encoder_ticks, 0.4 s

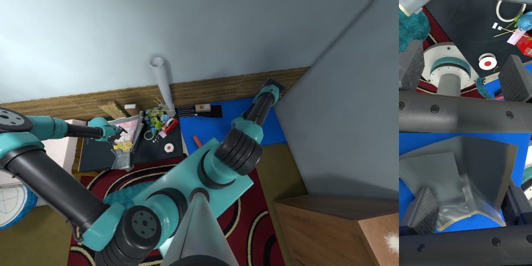R joints 73 82 86 106 -19 -60, 138 -525 27, -27 15 -95, -83 47 30, 76. L joints 8 64 112 -88 20 100, 593 216 299, 1 0 -100, 35 -94 1, 94. Camera 14 -34 1165, 29 -22 -93, -61 -79 0
2882,2984,3026,3257,1834,1371,76,2134,2780,3318,1051,2272,3181,94

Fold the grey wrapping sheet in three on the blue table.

2875,2999,2973,3425,1754,1212,54,2134,2780,3318,1051,2272,3181,94
